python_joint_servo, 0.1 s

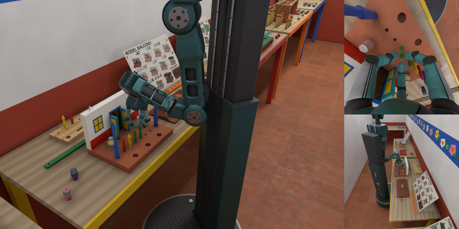R joints 34 -16 133 -44 -110 -110, 196 -167 105, -1 -1 -100, 53 85 -1, 19, tips 0 -18 152, 15 9 152, -16 9 152. Torso joints 710. Base. Camera 424 821 774, -30 -79 -53, -94 35 0
arm.servo_j([0.590, -0.277, 2.322, -0.764, -1.912, -1.921])
arm.gripper.move(0.019)
arm.move_thumb(0.000, -0.018, 0.152)
arm.move_index(0.015, 0.009, 0.152)
arm.move_middle(-0.016, 0.009, 0.152)
torso.move(0.710)
base.move(0.000, 0.000, 0.000)

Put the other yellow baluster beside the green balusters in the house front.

arm.servo_j([0.554, -0.250, 2.401, -0.806, -1.934, -2.025])
arm.gripper.move(0.020)
